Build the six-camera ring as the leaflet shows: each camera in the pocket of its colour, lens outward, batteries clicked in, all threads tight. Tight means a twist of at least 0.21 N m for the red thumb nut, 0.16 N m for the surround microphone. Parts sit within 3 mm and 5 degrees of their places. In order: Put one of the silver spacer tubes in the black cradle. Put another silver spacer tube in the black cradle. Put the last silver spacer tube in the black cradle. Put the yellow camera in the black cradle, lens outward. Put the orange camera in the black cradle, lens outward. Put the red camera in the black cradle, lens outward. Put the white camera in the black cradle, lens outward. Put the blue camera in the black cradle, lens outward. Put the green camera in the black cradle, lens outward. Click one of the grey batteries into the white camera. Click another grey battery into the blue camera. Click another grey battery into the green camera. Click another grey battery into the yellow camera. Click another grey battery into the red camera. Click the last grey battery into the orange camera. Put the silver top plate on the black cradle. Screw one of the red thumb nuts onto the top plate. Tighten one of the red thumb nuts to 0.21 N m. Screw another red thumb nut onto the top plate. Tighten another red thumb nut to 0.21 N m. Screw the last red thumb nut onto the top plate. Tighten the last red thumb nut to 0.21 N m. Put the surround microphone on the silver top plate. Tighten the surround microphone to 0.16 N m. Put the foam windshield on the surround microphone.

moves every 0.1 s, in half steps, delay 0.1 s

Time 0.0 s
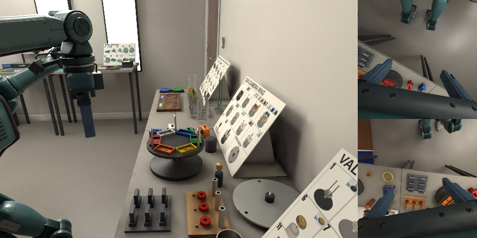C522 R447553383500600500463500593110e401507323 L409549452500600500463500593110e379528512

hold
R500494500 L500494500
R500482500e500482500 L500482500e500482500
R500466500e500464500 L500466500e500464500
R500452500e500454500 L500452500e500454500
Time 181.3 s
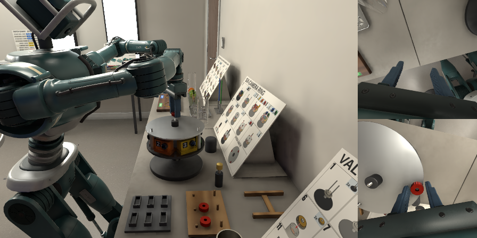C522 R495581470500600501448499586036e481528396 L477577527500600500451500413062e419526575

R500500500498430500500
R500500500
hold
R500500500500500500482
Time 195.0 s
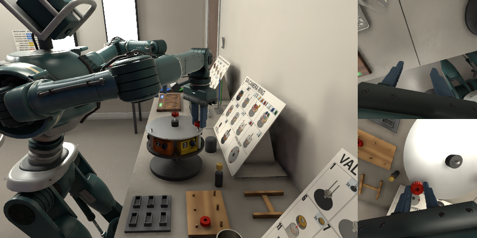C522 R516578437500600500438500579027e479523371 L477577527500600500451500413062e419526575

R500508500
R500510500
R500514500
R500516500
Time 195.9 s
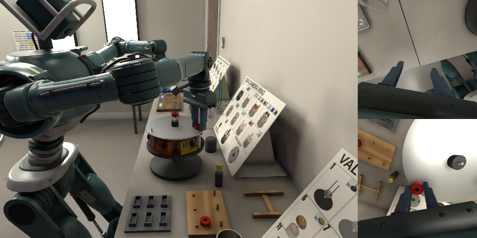C522 R516580436500600500438500579027e480524371 L477577527500600500451500413062e419526575

R500502498500592500500
R500502498500614500500
R500502498500616500500
R500502498500616500500e496484500
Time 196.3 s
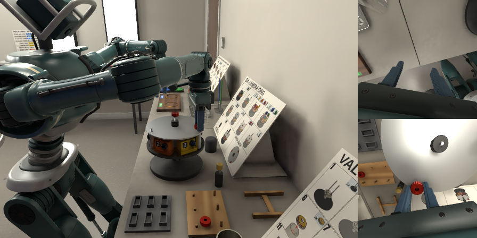C522 R516580436500600500496500600027e479523371 L477577527500600500451500413062e419526575

R498504496500618500500
R498504498500616500500
R498504498500618500500
R498504498500616500500
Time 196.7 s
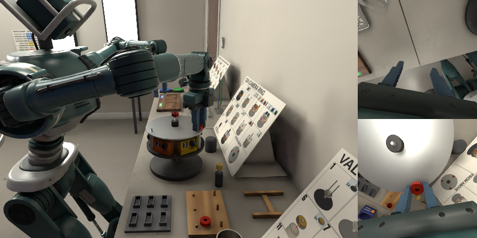C522 R516580436500600500572500570027e479520370 L477577527500600500451500413062e419526575

R498504498500616500500e496482502
R496504498500616500500
R496504500500616500500
R498504500500616500500
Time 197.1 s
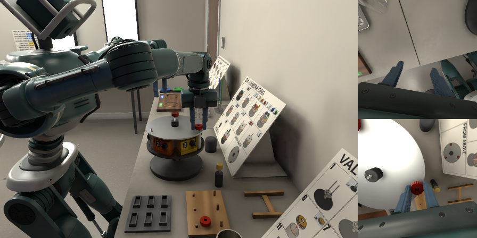C522 R515580436500600500600500494027e478517371 L477577527500600500451500413062e419526575

R498504500500616500500
R498504500500616500500e494478508
R500504500500616500500
R500504502500616500500
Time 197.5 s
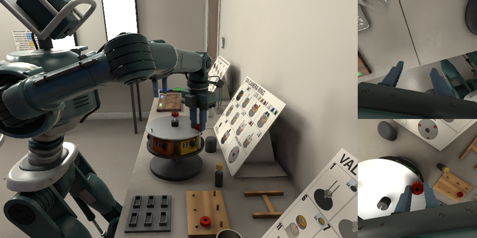C522 R515580436500600500562500422027e477514372 L477577527500600500451500413062e419526575

R500504502500616500500
R500504502500616500500
R500504502500616500500
R502504500500614500500e492476514
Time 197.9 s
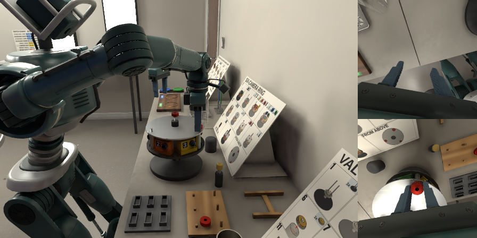C522 R515581436500600500484500401027e476510374 L477577527500600500451500413062e419526575

R502504500500616500500
R502504500500618500500
R502504500500616500500
R502504498500616500500
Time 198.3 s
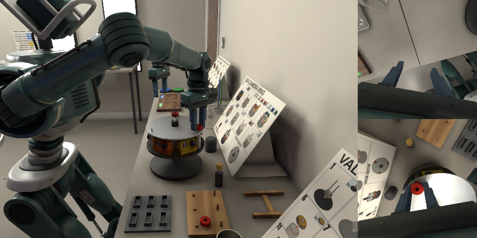C522 R515581437500600500416500446027e474505377 L477577527500600500451500413062e419526575

R504504498500608500500
R502504498500572500500
hold
hold
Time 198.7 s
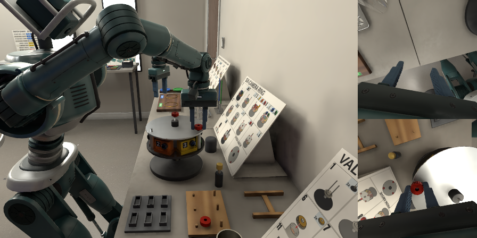C522 R515581437500600500400500505027e472501380 L477577527500600500451500413062e419526575

hold
R500504498500500500514
R500504498500500500509
hold
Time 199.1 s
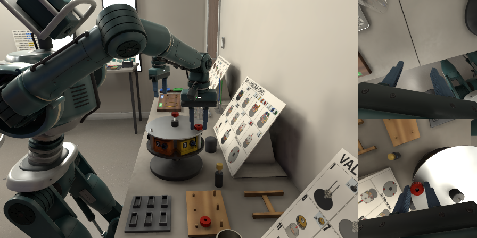C522 R515581436500600500400500506035e472501380 L477577527500600500451500413062e419526575

hold
R500498500500474500500
R500498500500430500500
R500500500500398500500e508518488
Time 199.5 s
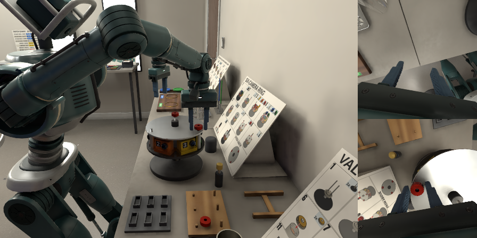C522 R515581436500600500400500493036e473502379 L477577527500600500451500413062e419526575

R500500500500384500500
R500500500500382500500
R500500500500384500500
R500500500500384500500
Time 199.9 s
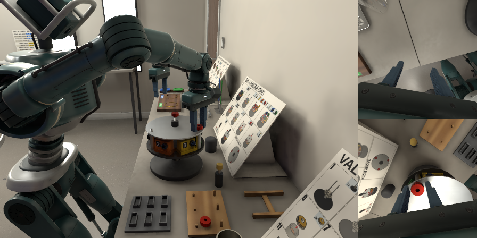C522 R515581436499600500437500422036e475506377 L477577527500600500451500413062e419526575

R500498500500384500500
R500500500500384500500e506516492
R500500500500384500500
R500500500500384500500
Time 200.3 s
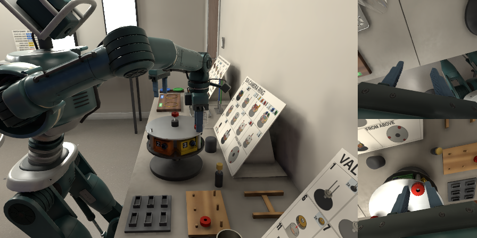C522 R515581436500600500515500401036e476511374 L477577527500600500451500413062e419526575

R500500500500384500500
R500502500500384500500
R500502500500384500500
R500502500500384500500e502514494
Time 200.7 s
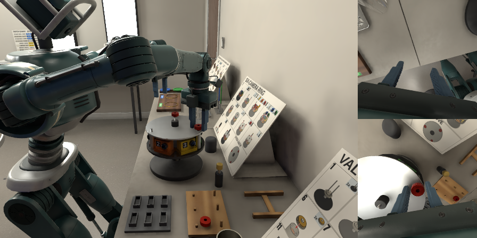C522 R515581437500600500584500445036e478515373 L477577527500600500451500413062e419526575

R500500500500384500500
R500500500500384500500
R500500500500384500500
R500498498500384502500
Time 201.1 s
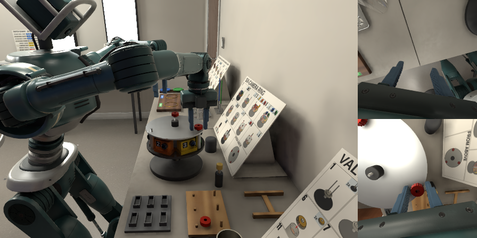C522 R515581437501600500597500525036e478518371 L477577527500600500451500413062e419526575

R500498500500382500500e502510496
R500500500500384500500
R500500500500384500500
R500500500500384500500
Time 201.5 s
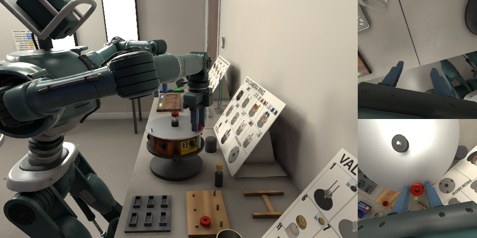C522 R515581436500600500546500589036e479521371 L477577527500600500451500413062e419526575

R500498500500384500500
R500500498500382500500
R500500498500384500500e502506500
R500500500500410500482
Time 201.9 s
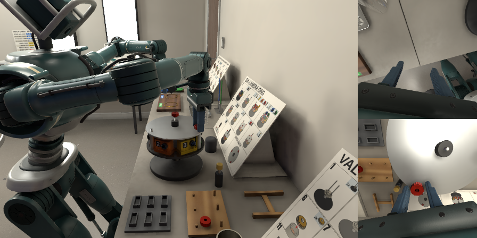C522 R515581436500600501465499594036e479524370 L477577527500600500451500413062e419526575

R500500502500452500500
hold
R500500500
hold
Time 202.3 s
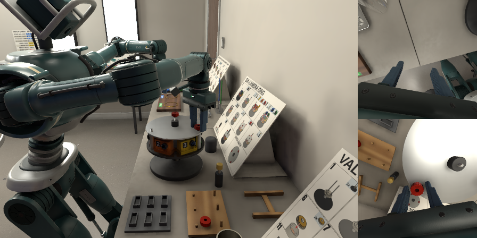C522 R515581436500600501438499579036e480525370 L477577527500600500451500413062e419526575

hold
hold
hold
R500500500500524500500
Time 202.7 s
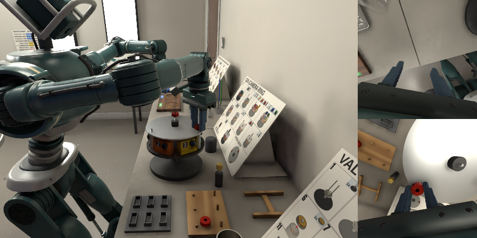C522 R515581436500600500438500579026e480525370 L477577527500600500451500413062e419526575

R500500500500570500500
R500498500500604500500
R500500500500614500500
R500500500500616500500e496482502
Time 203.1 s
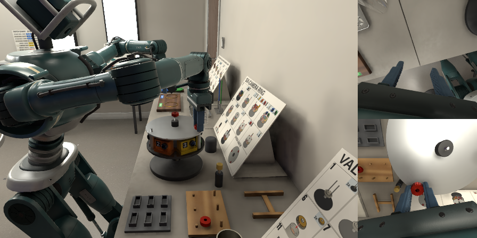C522 R515581436500600500486500599026e479524370 L477577527500600500451500413062e419526575

R500500500500618500500
R500500500500616500500
R500500500500616500500
R500500500500616500500
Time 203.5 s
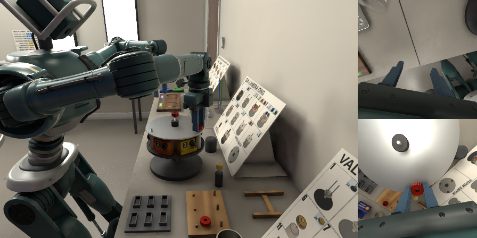C522 R515581436500600500564500577026e479521370 L477577527500600500451500413062e419526575

R500500500500616500500
R500500502500618500500e496480506
R500500500500618500500
R500500500500616500500
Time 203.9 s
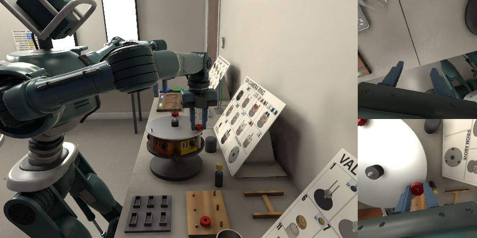C522 R515581436500600500600500504026e478518371 L477577527500600500451500413062e419526575

R500502500500616500500
R500502500500616500500
R500502502500616500500e494478510
R498502502500618500500
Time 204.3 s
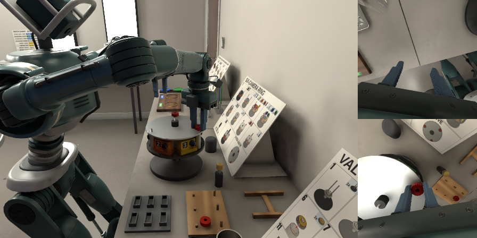C522 R515581436500600500570500429026e478515372 L477577527500600500451500413062e419526575

R498502500500618500500
R498502500500614500500
R500500500500616500500
R500500500500616500500
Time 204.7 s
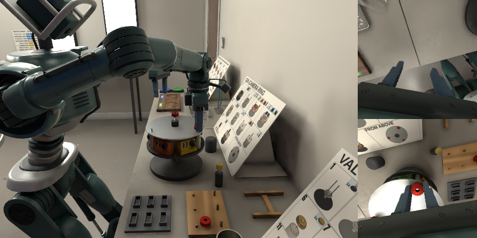C522 R515581436500600500494500400026e476511374 L477577527500600500451500413062e419526575

R500500500500616500500e490474512
R500500500500616500500
R498500500500616500500
R500500500500592500500
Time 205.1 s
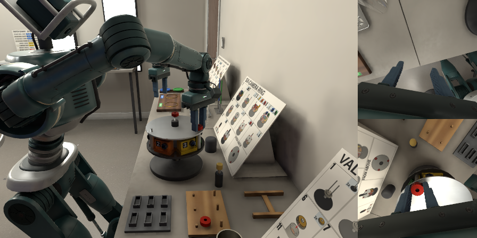C522 R515581436500600500422500438026e474506376 L477577527500600500451500413062e419526575

R500500500500548500500
hold
hold
R500500500500500500514
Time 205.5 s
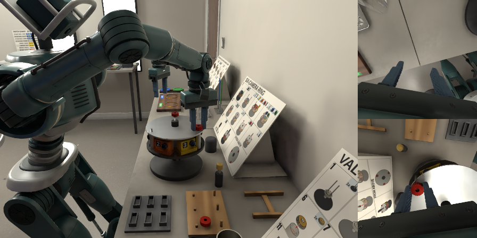C522 R515581436500600500406500465026e474504378 L477577527500600500451500413062e419526575

R500500500500500500510
hold
hold
R500500500500492500500
